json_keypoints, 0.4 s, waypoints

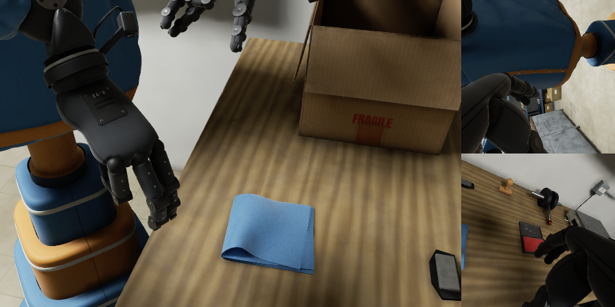R 496 35 196, -1 -1 -100, 98 18 -1, 77, tips 17 0 124, 28 92 125, 6 95 125, -13 40 67. L 319 220 281, 34 -74 -58, 91 42 0, 96, tips 17 13 122, 29 -106 123, 6 -107 125, -13 -40 67. Camera 878 -73 560, -66 41 -63, 52 85 0
{"right": {"points": [496.8, 35.6, 316.4, 448.5, 26.0, 196.7, 543.8, 43.8, 196.1], "thumb": [17.0, 0.1, 124.3], "index": [27.7, 92.3, 124.9], "middle": [5.6, 94.7, 124.6], "ring": [-13.1, 40.1, 66.7]}, "left": {"points": [277.8, 308.3, 351.1, 371.3, 244.4, 280.8, 266.1, 195.4, 281.1], "thumb": [16.8, 13.0, 121.8], "index": [29.1, -106.0, 123.5], "middle": [5.6, -106.9, 124.6], "ring": [-13.1, -40.1, 67.0]}}

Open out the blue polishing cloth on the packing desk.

{"right": {"points": [496.4, 94.5, 274.2, 461.2, 77.3, 154.1, 531.5, 112.5, 154.2], "thumb": [17.0, 9.3, 123.5], "index": [27.2, 83.9, 124.8], "middle": [5.6, 84.7, 124.6], "ring": [-13.4, 39.8, 67.1]}, "left": {"points": [277.7, 308.0, 351.2, 371.2, 244.1, 280.9, 266.0, 195.2, 281.3], "thumb": [16.8, 12.6, 122.0], "index": [29.1, -105.9, 123.5]}}
